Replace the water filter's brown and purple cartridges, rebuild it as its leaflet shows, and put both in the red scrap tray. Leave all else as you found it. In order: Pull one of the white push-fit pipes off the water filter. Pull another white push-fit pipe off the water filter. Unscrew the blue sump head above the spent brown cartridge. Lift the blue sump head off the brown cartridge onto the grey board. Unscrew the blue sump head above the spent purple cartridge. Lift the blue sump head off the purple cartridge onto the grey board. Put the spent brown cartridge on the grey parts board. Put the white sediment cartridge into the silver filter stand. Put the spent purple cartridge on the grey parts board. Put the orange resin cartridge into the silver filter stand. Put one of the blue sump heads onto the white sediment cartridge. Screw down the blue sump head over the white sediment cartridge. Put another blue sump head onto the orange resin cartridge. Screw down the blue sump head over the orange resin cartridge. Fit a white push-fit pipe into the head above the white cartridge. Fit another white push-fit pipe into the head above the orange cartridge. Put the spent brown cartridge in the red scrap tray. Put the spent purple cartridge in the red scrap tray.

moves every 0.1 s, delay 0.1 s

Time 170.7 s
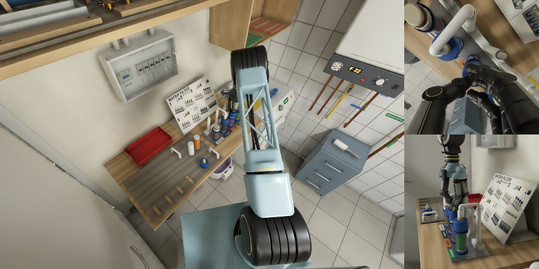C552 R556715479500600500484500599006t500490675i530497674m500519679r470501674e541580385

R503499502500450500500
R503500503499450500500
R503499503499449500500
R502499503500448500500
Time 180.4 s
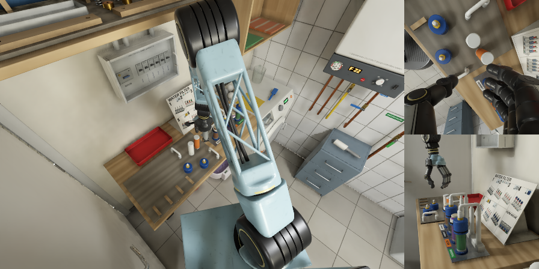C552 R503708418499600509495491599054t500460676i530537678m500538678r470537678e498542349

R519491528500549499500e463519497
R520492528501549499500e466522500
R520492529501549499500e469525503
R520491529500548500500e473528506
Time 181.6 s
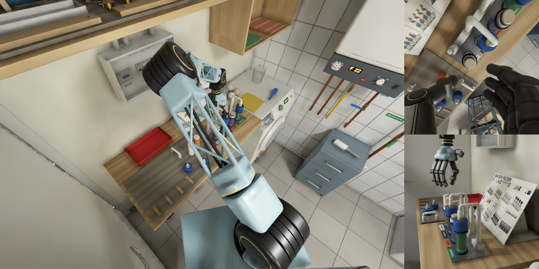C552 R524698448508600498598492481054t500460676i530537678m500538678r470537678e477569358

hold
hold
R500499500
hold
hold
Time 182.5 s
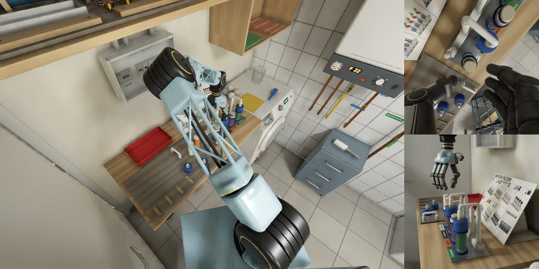C552 R524706448508600498598492480054t500460676i530537678m500538678r470537678e476575361

R500533500
R501534499
R501533500
R500530499
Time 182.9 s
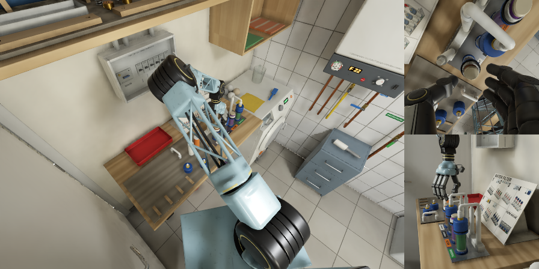C552 R524718448508600498598492480054t500460676i530537678m500538678r470537678e476580364

R500523500
R500517500
R500509500
hold
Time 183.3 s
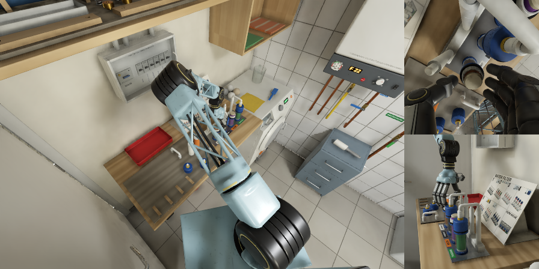C552 R524727448508600498598492480054t500460676i530537678m500538678r470537678e477587367

hold
R500500500
hold
Rt500503500i500497500m500496500r500497500
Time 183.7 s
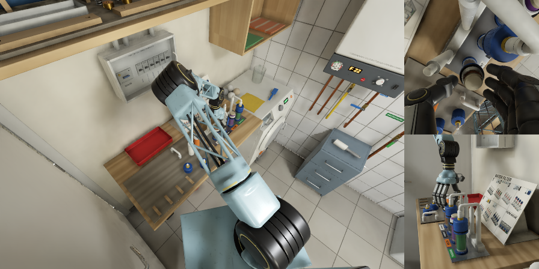C552 R523727448508600499598492480054t500460676i530537678m500538678r470537678e477587367

Rt500507500i500494500m500493500r500494500
Rt500510500i500491500m500490500r500491500
Rt500511500i500489500m500489500r500489500
Rt500502500i500499500m500498500r500499500
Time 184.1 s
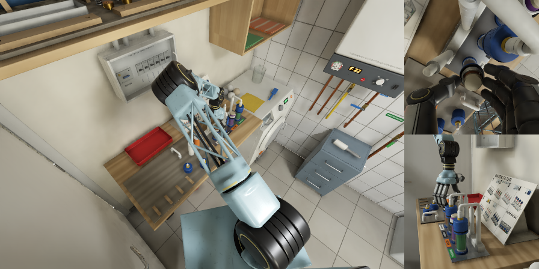C552 R524727448508600499598492480037t500469676i530529678m500530679r470528678e477587368

Rt500503499i500500499m500498499r500500499
Rt500506497i500500499m500496498r500499499
Rt500508497i500497499m500494498r500497499
R500499500t500508498i500496500m500492499r500496500
R500498500
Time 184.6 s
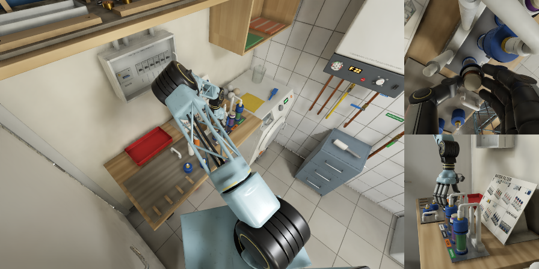C552 R523727448508600499598492480034t500472674i530527677m500530678r470526677e477587367

R500498500500501500500i500497500m500491498r500497500
R500497500t500507499m500490498
R500494500i500498500r500498500
R501490500t500508498i500498500m500489497r500498500e497496496
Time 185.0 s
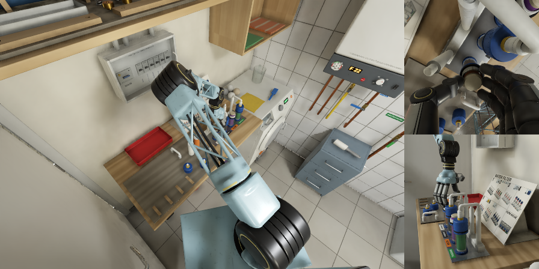C552 R523727448508600498598492479033t500473675i530524677m500530679r470523677e477586367

R501484500i500498500r500498500
R500479500t500508498m500488497
R500472500
R500466499
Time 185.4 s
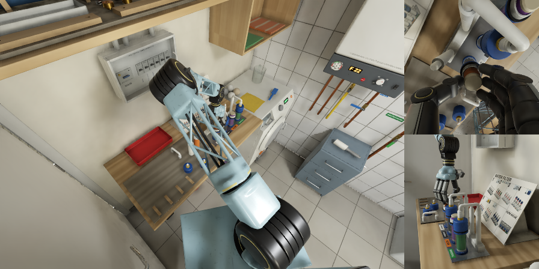C552 R524721448508600499598492479033t500473675i530522677m500530679r470521677e476583365

R500462500
R499460500
R501462500e498482488
R501466500e498485489
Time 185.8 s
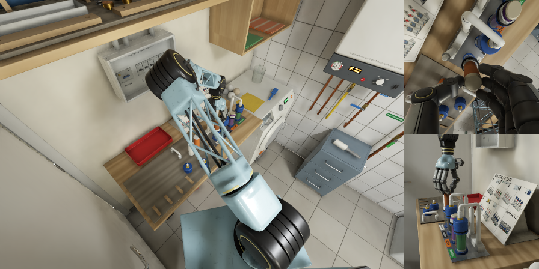C552 R523704448508600499598492479033t500473675i530521677m500530679r470521677e476572360

R500476500e499490493
R499488500e500494497
Re500499500
hold
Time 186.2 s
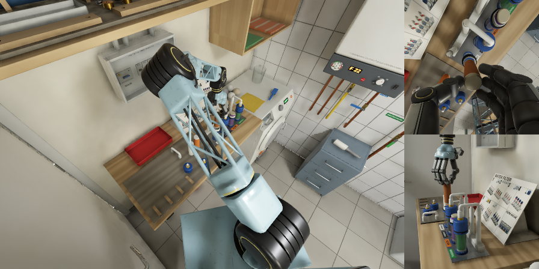C552 R523697448508600499598492479033t500473675i530521677m500530679r470521677e476569358

hold
R490493493
R478489486
R463489477
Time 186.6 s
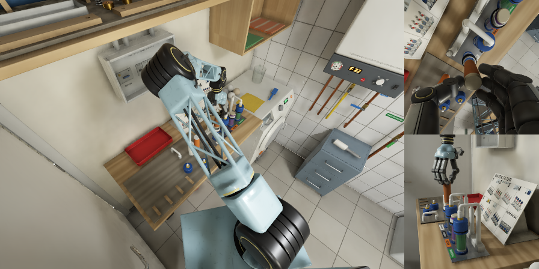C552 R522696447508600498598492479033t500473675i530521677m500530679r470521677e475569356

R455495472
R451497471
R452498470e473494466
R452497469
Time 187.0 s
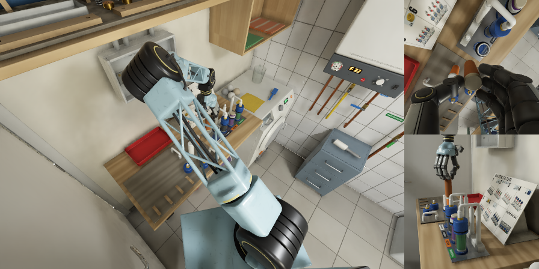C552 R506693437508600499598492479033t500473675i530521677m500530679r470521677e467563345

R451497469
R451497470
R453498470
R452500471e479499467
